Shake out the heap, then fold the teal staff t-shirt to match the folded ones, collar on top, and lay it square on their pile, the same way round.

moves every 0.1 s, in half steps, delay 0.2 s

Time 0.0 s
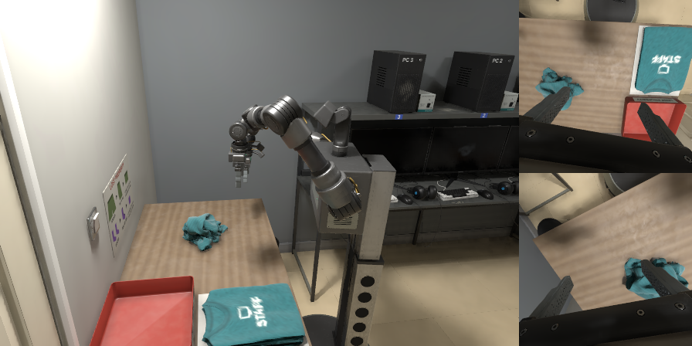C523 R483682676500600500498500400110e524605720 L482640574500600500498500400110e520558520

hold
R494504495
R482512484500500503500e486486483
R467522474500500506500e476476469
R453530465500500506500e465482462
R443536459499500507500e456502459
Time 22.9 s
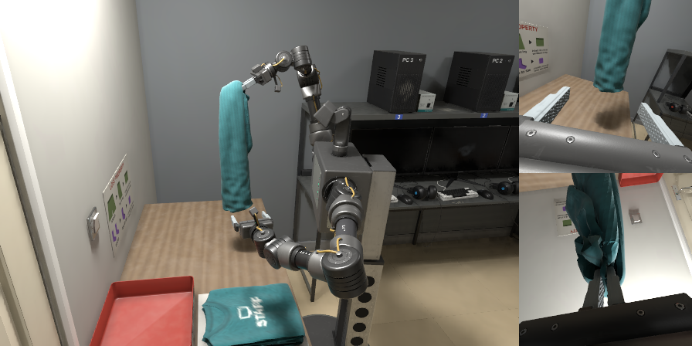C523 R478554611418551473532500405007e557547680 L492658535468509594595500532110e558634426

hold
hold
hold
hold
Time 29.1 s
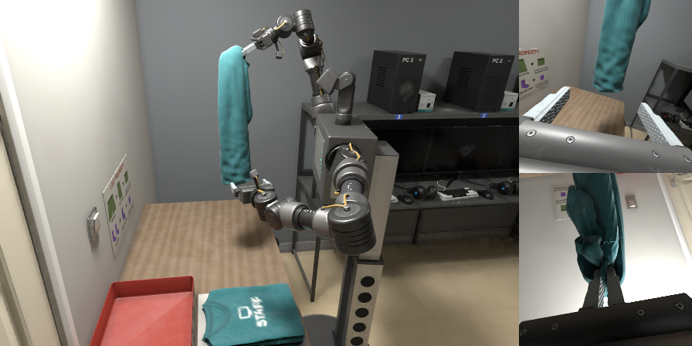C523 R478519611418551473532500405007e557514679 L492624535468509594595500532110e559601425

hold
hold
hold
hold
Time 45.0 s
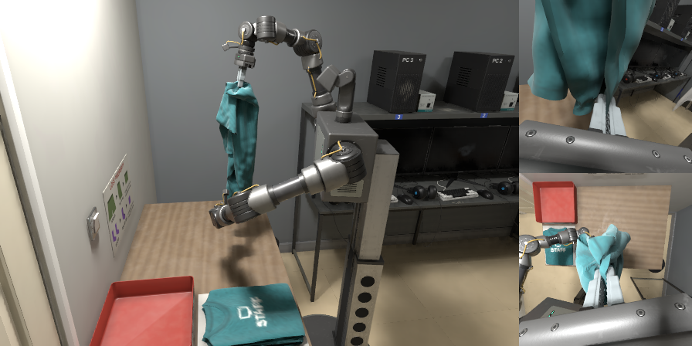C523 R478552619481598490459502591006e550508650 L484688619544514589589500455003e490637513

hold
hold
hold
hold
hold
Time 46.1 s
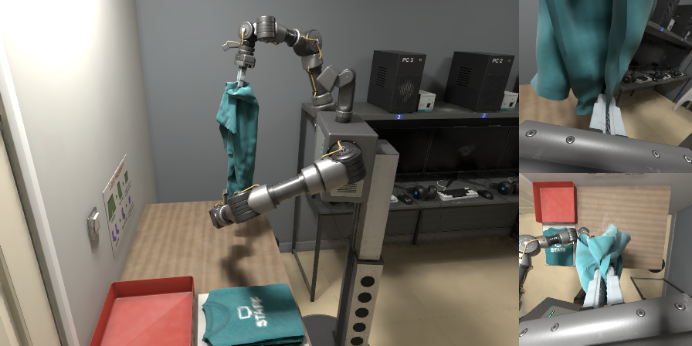C523 R478552619481598490459502591006e550508650 L484688618544514589589500455003e490637513

R501510535501504498500 L494476437481492507500
R500512543503504500500 L493468428477490509500
R503514545502504501500 L493464423475490508500
R502518547502504501500 L495462420475490508500
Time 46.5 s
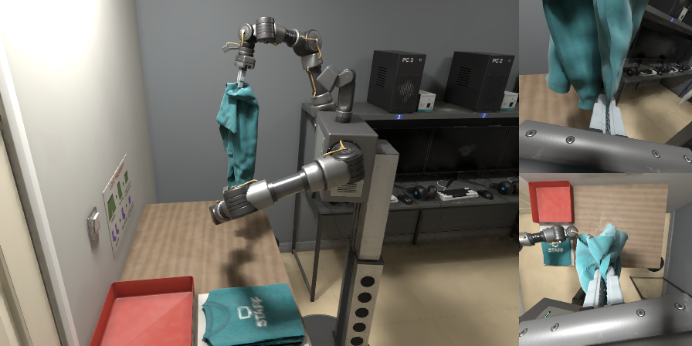C523 R478554626482598491461502592007e550508654 L482683607538526589592499461003e488627502

R504522548500504500500 L497458421474490509500e508402433
R502526547500504500500 L496456425474488509500e514406438
R502528547502504501500 L495452427472488511500e521414436
R502530544502506501500 L492450430472490511500
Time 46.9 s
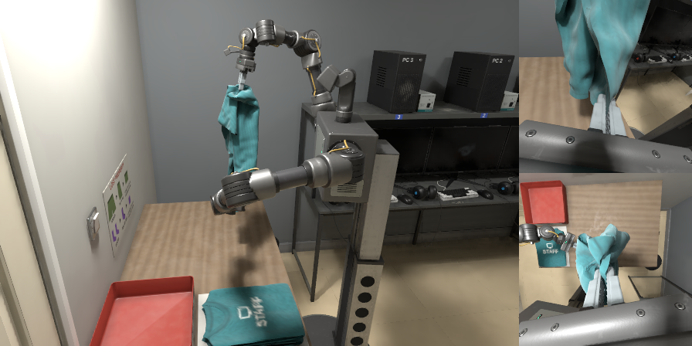C523 R478558635481598491464501593007e551509663 L481675591529544585595499469003e488608487

R502532541e492516549 L491444431471490509500
R500534540501504498500e486520546 L494440434472490505500
R500536540501504498500 L494436439472492505500
R499540538501504498500 L493432441473494503500e533426471
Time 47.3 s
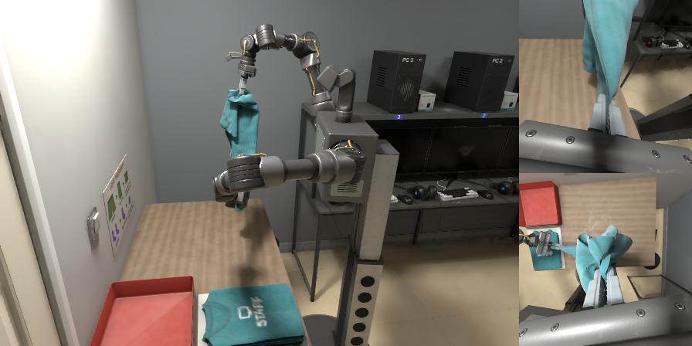C523 R478565644480598492467501594007e551512674 L480664576518562577597500477003e493590475

R500544537501504498500 L494434442473494503500e535434475
R501548535 L491430442473494503500e536428483
R501548533501502498500 L492428445475494502500e535418496
R501550533501504498500 L492422448475494502500
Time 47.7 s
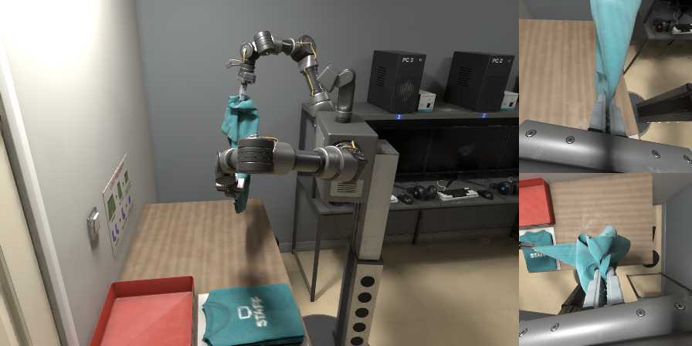C523 R478574652481598494470501595007e549516683 L479651564512575565598499482003e500574468

R503552534e483534551 L494422452476494503500
R502554531501504498500e480538551 L494420455476494503500
R499556528e485534542 L494418458475494502500
R499558526501502498500e488528535 L493416459475494502500
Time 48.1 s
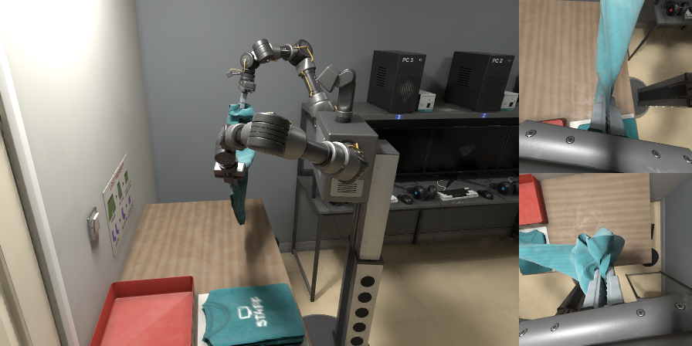C523 R478584659482598494472500596007e546521693 L477635553507586551599499487003e508558467

R500558524501502498500e490528533 L493418462476494503500
R500554521500504500500e491526529 L492420467479494503500
R499550520 L492426472480496501500
R500542516501502498500 L494440479483496501500
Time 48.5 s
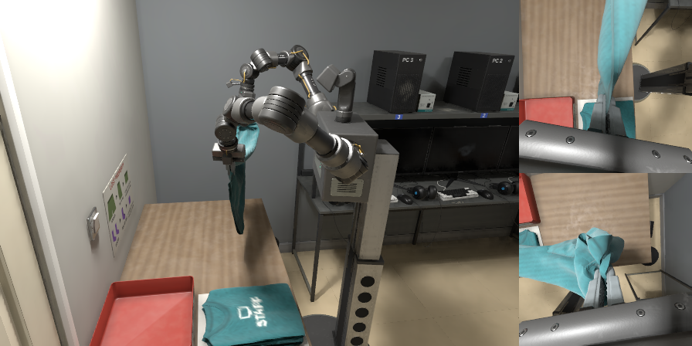C523 R478597664483598495474500597007e543528701 L476618544503593536600500491003e517543471

R501530511e487522518 L495456488487496502500
R500516506e491516513 L497476492493498502500
Re498508506 L498490496
hold
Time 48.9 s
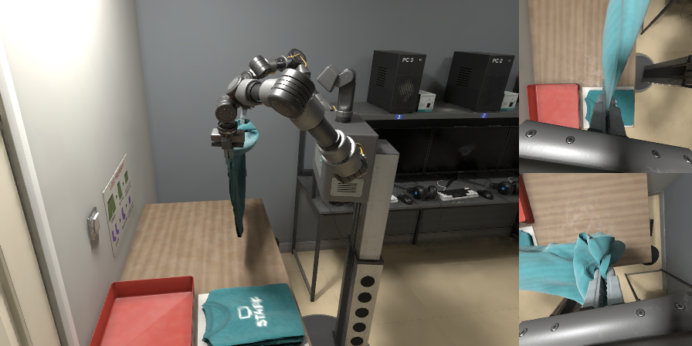C523 R478605667484599495475500597007e541533705 L474607541501596526600500494003e522533477

hold
hold
hold
hold
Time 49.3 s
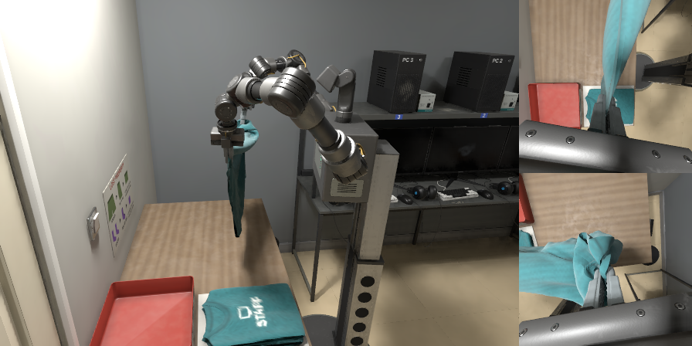C523 R478605667483599496475500597007e540534706 L474606540501597526600500494003e523532478

hold
R500500500
hold
hold
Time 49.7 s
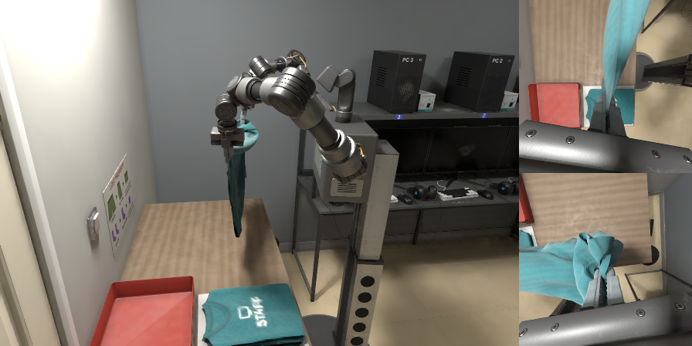C523 R478605667483599496475500597007e540534706 L474606540501597526600500494003e523532478

hold
hold
hold
hold
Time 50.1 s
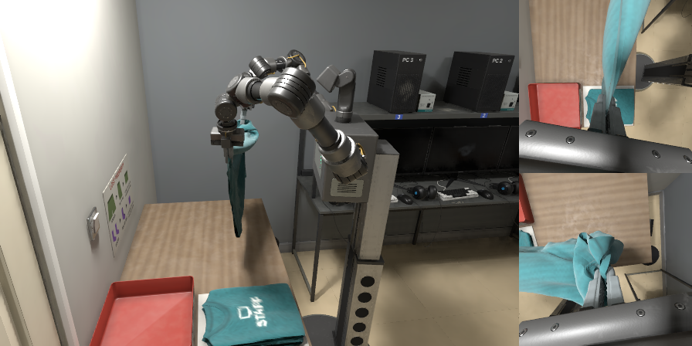C523 R478605667484599496475500597007e540534706 L474606540501597526600500494003e523532478

hold
hold
hold
hold
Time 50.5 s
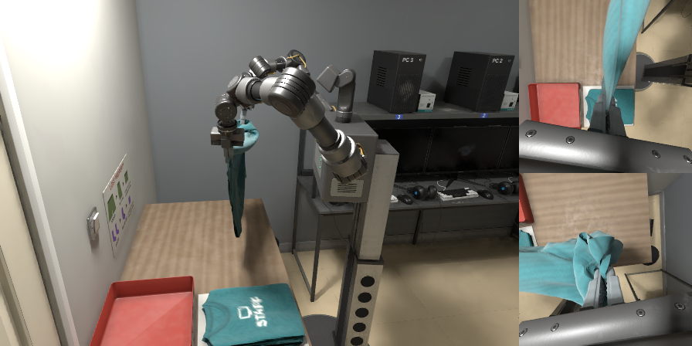C523 R478605667484599496475500597007e540534706 L474606540501597526600500494003e523532478

hold
R501508496497498503500 L500486503500500503500
R502518491495492506500 L498470509501502508500
R505528488491488511500 L494450513498502514500
R506534487487484512500e501552551 L491436519499502520500
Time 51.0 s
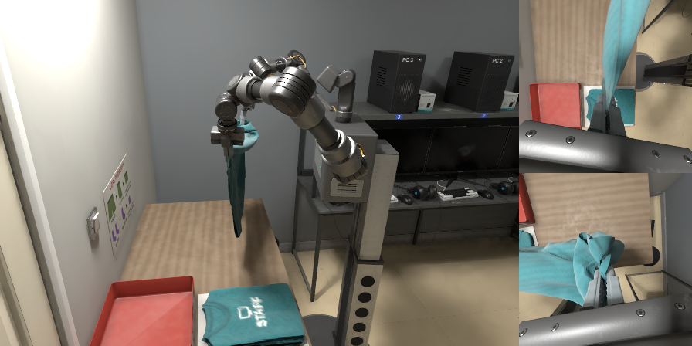C523 R477606666482598494474501597007e540535707 L474605541500597526600502494003e523532478

R507540482485480514500 L490422523499502523500e525474514
R507544477484478515500 L489416525499504523500e525476514
R506544471483478517500 L488414524500504524500
R506544468483478517500 L488416524499504526500
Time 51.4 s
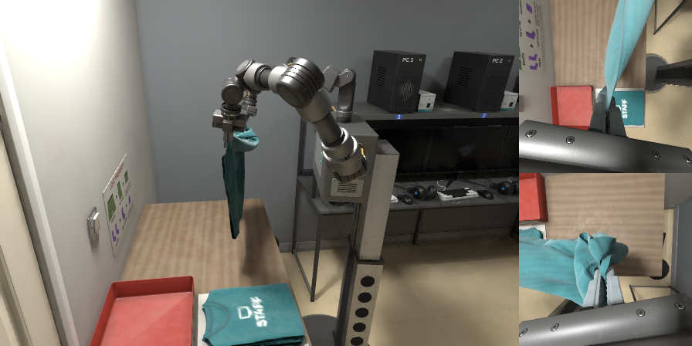C523 R479614663475595483462507592007e541544716 L472591545487596525598516492003e528527480

R506542466483476517500 L489418525499504526500
R507538467481476516500 L490420531499504526500
R506534468481478516500 L493424533501504527500e522478524
R503532466483478517500 L494426534499504526500e519482521
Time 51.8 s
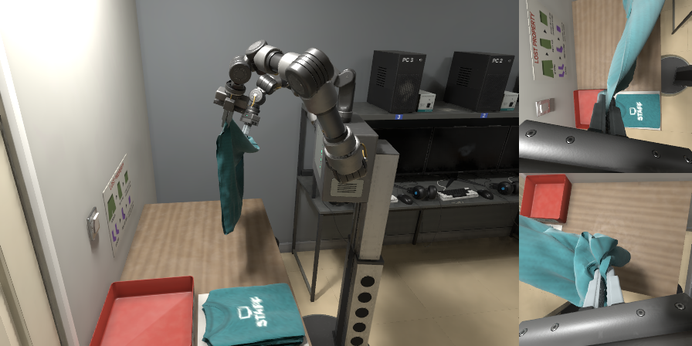C523 R480623656468589467447512584006e543555724 L470574550471592526594532489003e534521485

R501530462482480518500 L492428530496502526500
R498528459482482521500 L492430530495502524500e518480537
R500524457480482523500 L493432533493502526500e513482540
R499522455480484523500 L493434536492502525500
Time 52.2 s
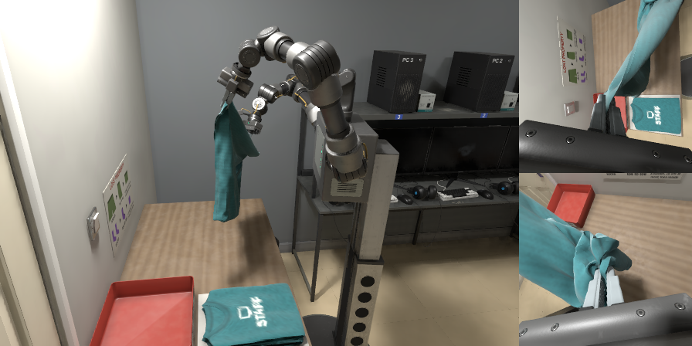C523 R480629649464580451434515573006e544566730 L468558557455586525586549486003e539516491

R501520450480484523500 L493436539492502525500
R501520450480484523500 L496438541492502525500
R501520450480484523500 L495438543492502525500
R500518448480484523500 L495440543492502525500
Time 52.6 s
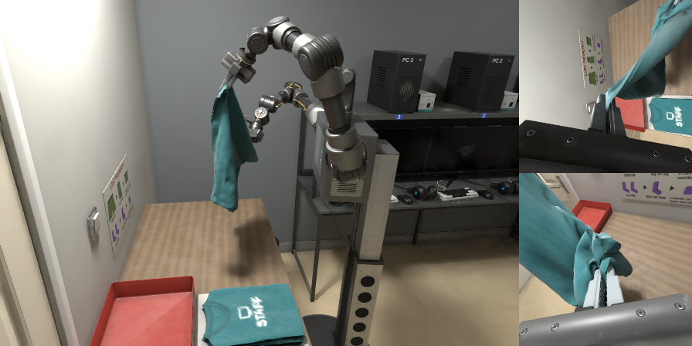C523 R480634639459566437424512563006e543575733 L467545564442578521576562482003e543512500

R500516445479484524500e479540497 L495442546493504526500
R499512443481484526500 L495446546495504524500
R500510445483486523500 L495450543493502523500
R500510448483488520500 L496456539493502520500e505498546
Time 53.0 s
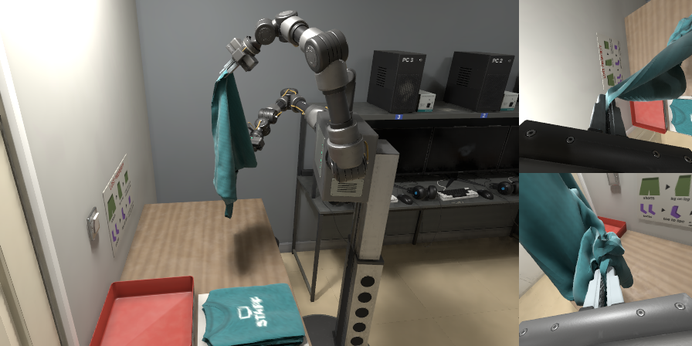C523 R480638628457550425416508553006e540584734 L466533574429568518564573476003e548508511

R501508456486490517500 L497466531496502517500
R501506469490492512500 L496476523497500513500
R500504482493494508500 L498486511498500509500
hold
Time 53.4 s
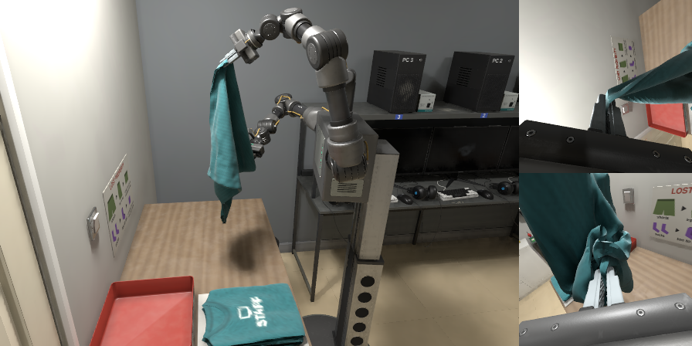C523 R480639619457536417411501546006e534592731 L465525582421559516554580472003e550507520

hold
hold
R501500498
hold
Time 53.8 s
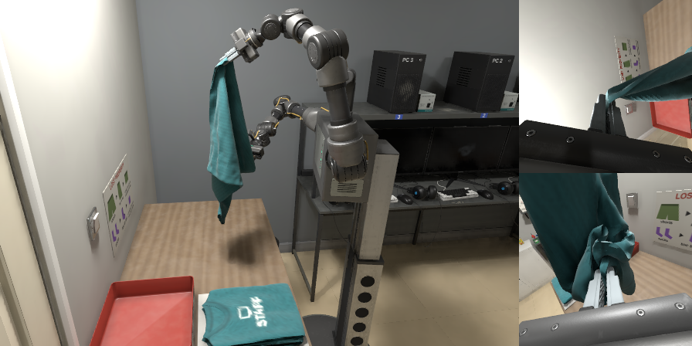C523 R480640617458533416411500545006e532594731 L465524583420557516552581472003e551507522

hold
hold
hold
R501500498500500500540
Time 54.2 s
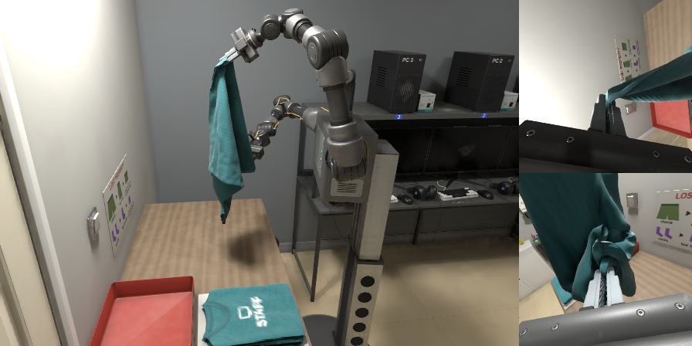C523 R480640617458533416411501545006e532594731 L464524583420557516552581472003e551507522

R500500500500500500540
R500500500500500500540
R500500500500500500533
hold
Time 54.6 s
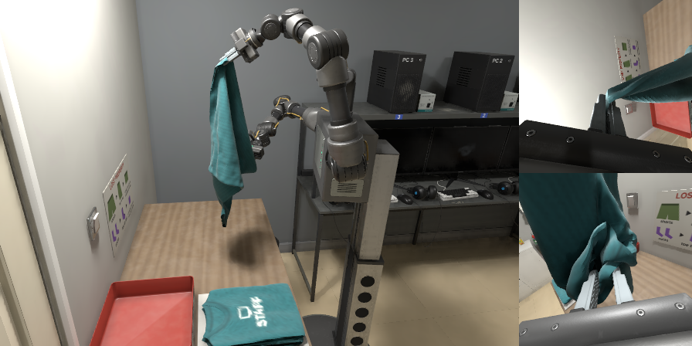C523 R480640617458533416411501545030e532594731 L465524582420557516552581472003e551507522

hold
hold
hold
hold
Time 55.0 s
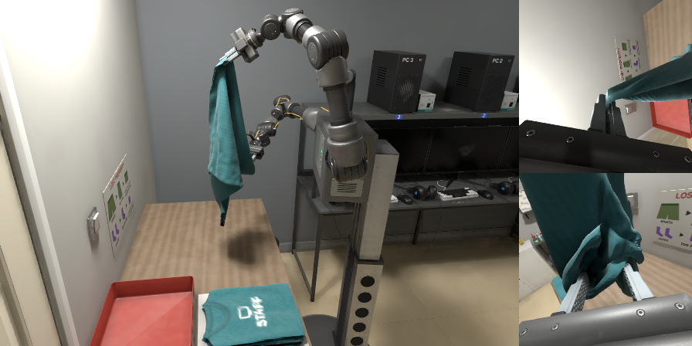C523 R480640617458533416411501545055e532595731 L465524583420557516552581472003e551507522

hold
R505504512499500502500
R512508526497500503500
R520512544495498503500
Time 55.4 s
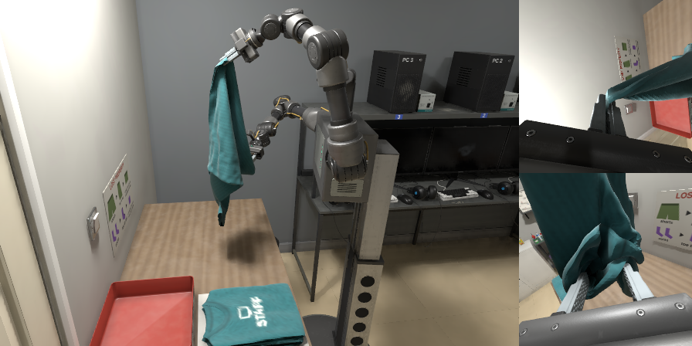C523 R480640617458533415411501545055e532595731 L465524582420557516552581472003e551507522

R528514559490498505500
R532518567489500506500
R532520570489500506500
R531524571489500506500
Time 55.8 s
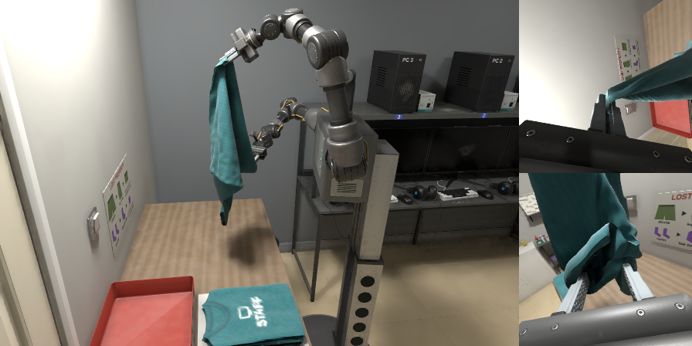C523 R484643627458528414410500544055e543598736 L464524582420557516552581472003e551507522

R529526570489500506500
R526524565490498505500
R522522561490498505500
R518518550492500503500
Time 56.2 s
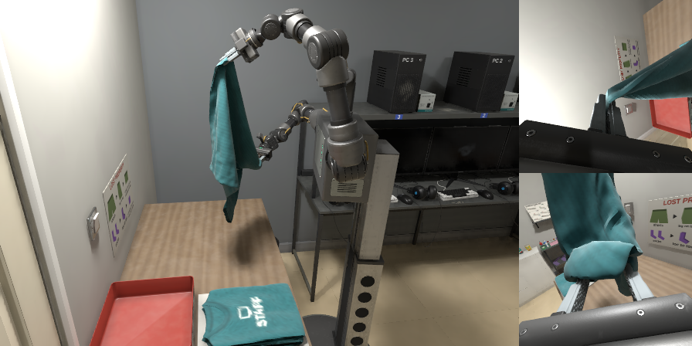C523 R491647642457519412410500544055e560603741 L465524583420557516552581472003e551507522

R514514536495500503500
R508506518
hold
hold
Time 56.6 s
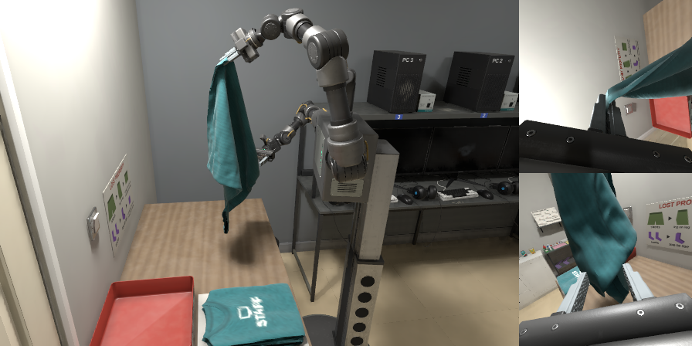C523 R494651651457514411410499544055e569604743 L465524583420557516552581472003e551507522

R500500497
hold
hold
hold
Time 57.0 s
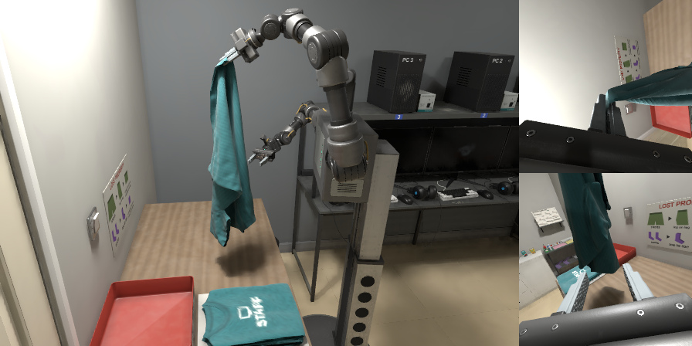C523 R494651651457514411410499544055e570604743 L465524582420557516552581472003e551507522

hold
hold
hold
hold
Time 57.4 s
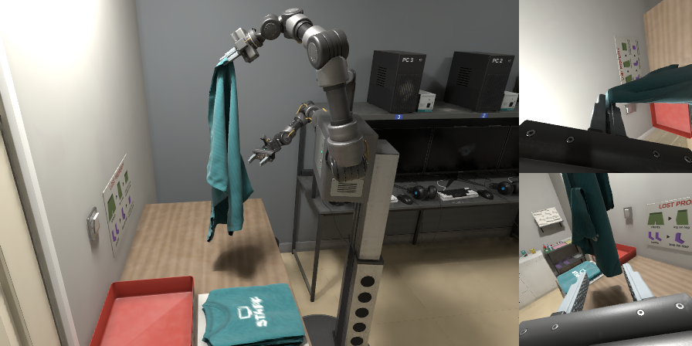C523 R494651652457514411410499544055e570604743 L465524583420557516552581472003e551507522

R500500500
hold
hold
hold
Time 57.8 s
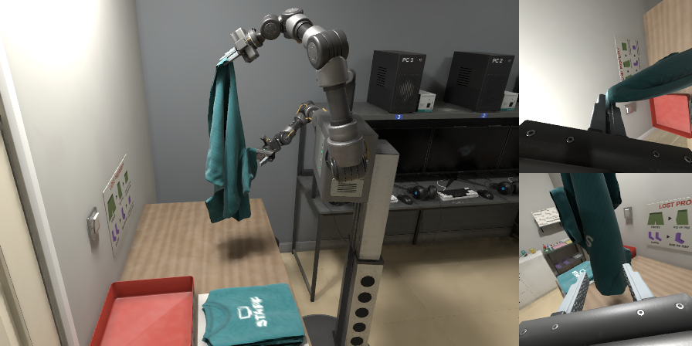C523 R494651652457514411410499544055e570604743 L465524583420557516552581472003e551507522

hold
hold
hold
hold
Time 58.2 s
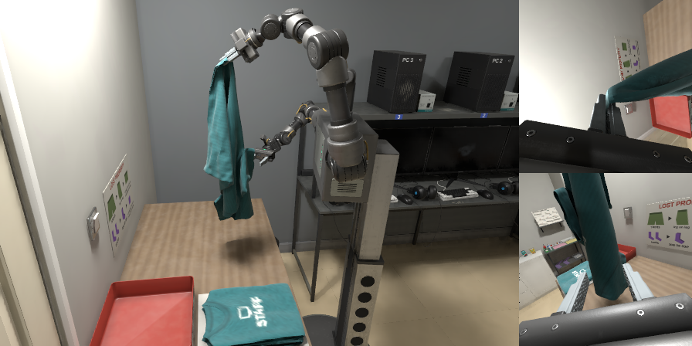C523 R494651652457514411410499544055e570604743 L465524583420557516552581472003e551507522

hold
hold
hold
hold
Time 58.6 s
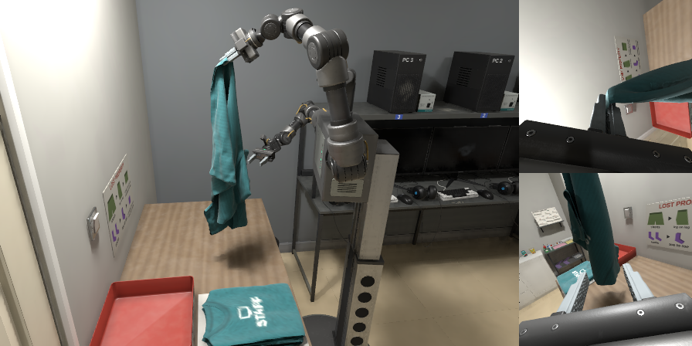C523 R494651652457514411410499544055e570604743 L465524583420557516552581472003e551507522

hold
hold
hold
hold
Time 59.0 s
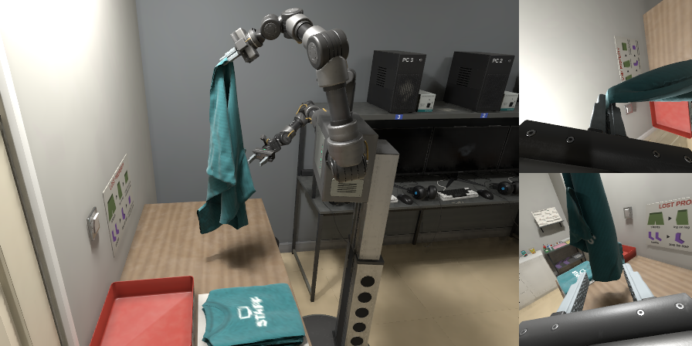C523 R494651652457514411410499544055e570604743 L465524583420557516552581472003e551507522

hold
hold
hold
hold
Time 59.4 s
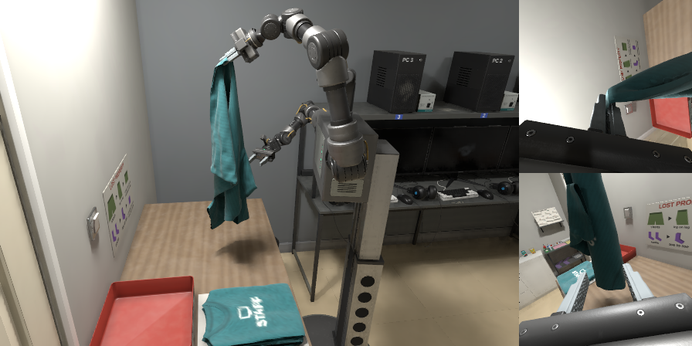C523 R494651652457514411410499544055e570604743 L465524583420557516552581472003e551507522

hold
hold
hold
hold
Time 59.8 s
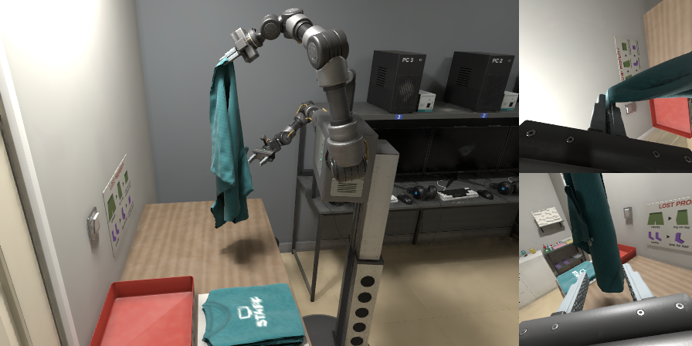C523 R494651652457514411410499544055e570604743 L465524583420557516552581472003e551507522

hold
hold
hold
hold
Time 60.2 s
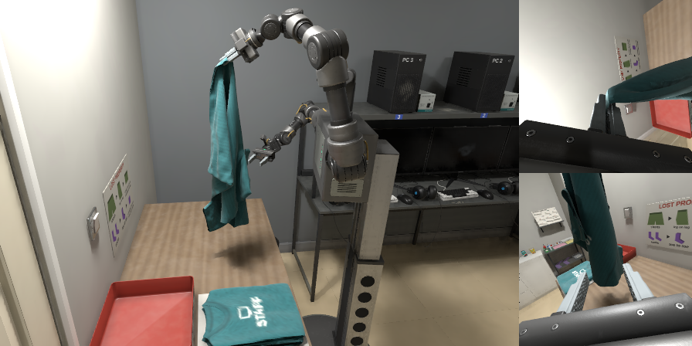C523 R494651652457514411410499544055e570604743 L465524583420557516552581472003e551507522

hold
hold
hold
hold
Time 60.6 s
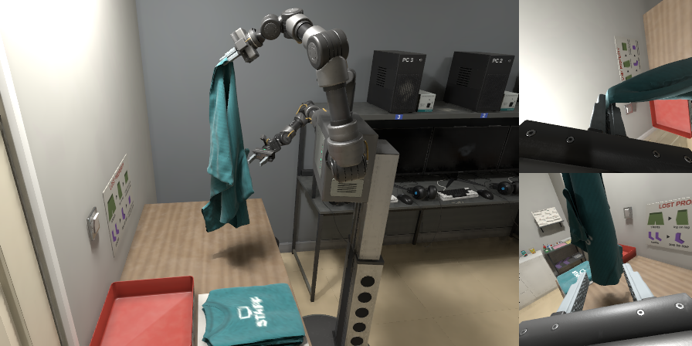C523 R494651652457514411410499544055e570604743 L465524583420557516552581472003e551507522

hold
hold
hold
hold
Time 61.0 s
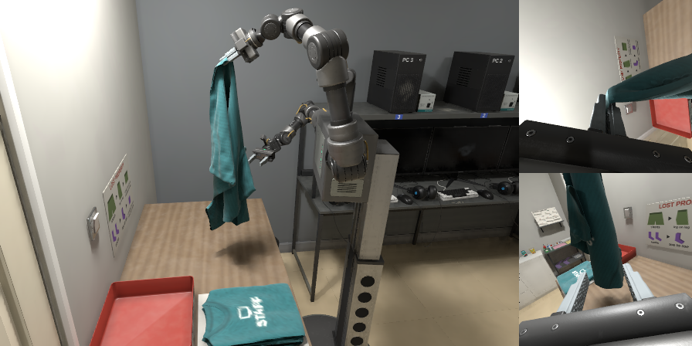C523 R494651652457514411410499544055e570604743 L465524583420557516552581472003e551507522

hold
hold
hold
hold
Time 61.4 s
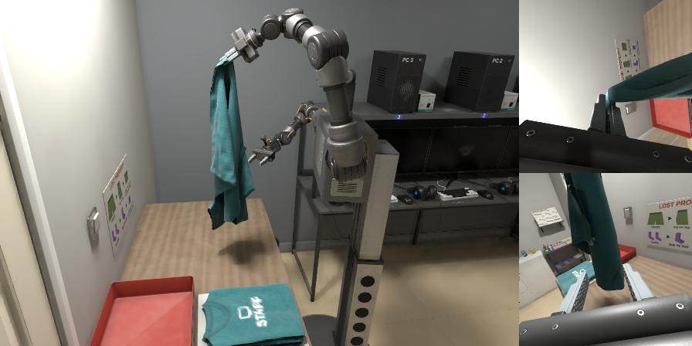C523 R494651652457514411410499544055e570604743 L465524583420557516552581472003e551507522

hold
hold
hold
hold
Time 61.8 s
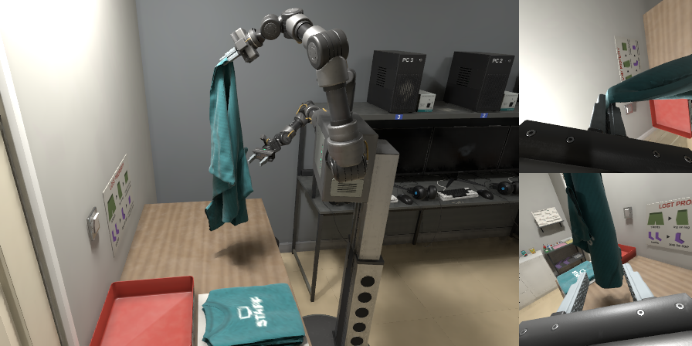C523 R494651652457514411410499544055e570604743 L465524583420557516552581472003e551507522

hold
hold
hold
hold
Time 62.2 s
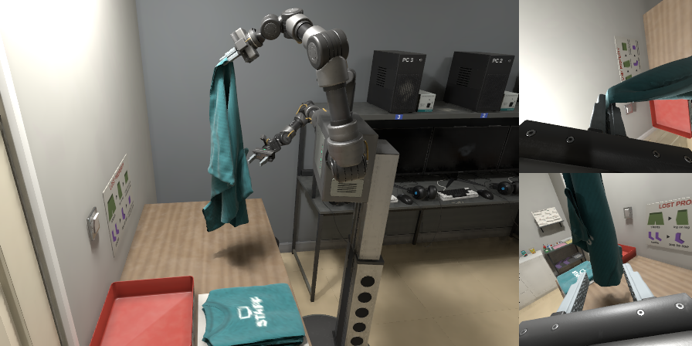C523 R494651652457514411410499544055e570604743 L465524583420557516552581472003e551507522

hold
hold
hold
hold
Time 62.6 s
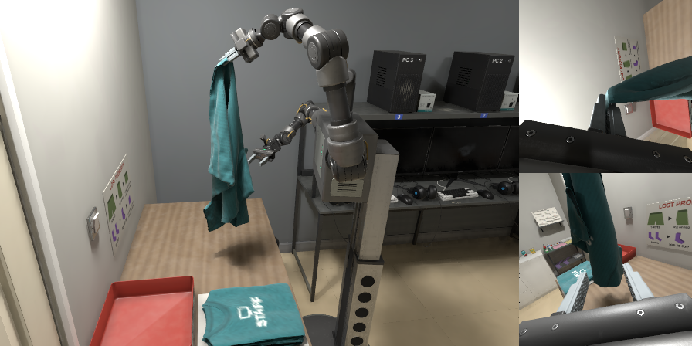C523 R494651652457514411410499544055e570604743 L465524583420557516552581472003e551507522

hold
hold
hold
hold
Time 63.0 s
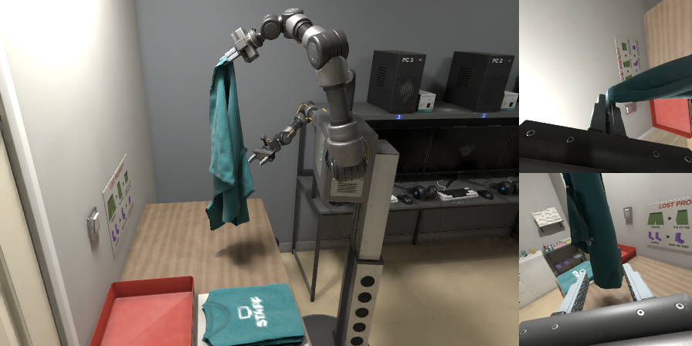C523 R494651652457514411410499544055e570604743 L465524583420557516552581472003e551507522

hold
hold
hold
hold
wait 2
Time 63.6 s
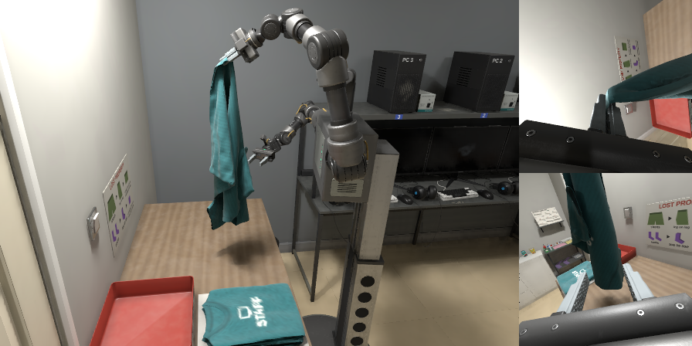C523 R494651652457514411410499544055e570604743 L465524583420557516552581472003e551507522

hold
hold
hold
hold
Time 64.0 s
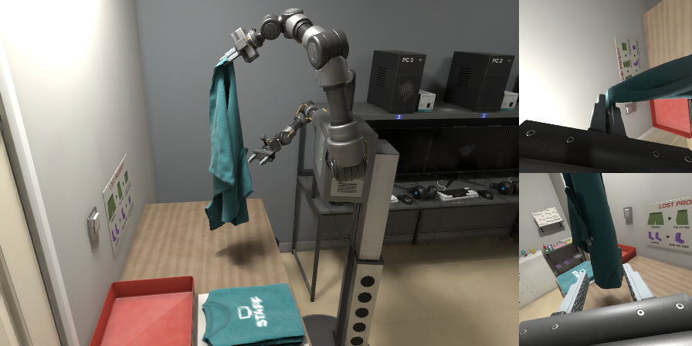C523 R494651652457514411410499544055e570604743 L465524583420557516552581472003e551507522

hold
hold
hold
hold
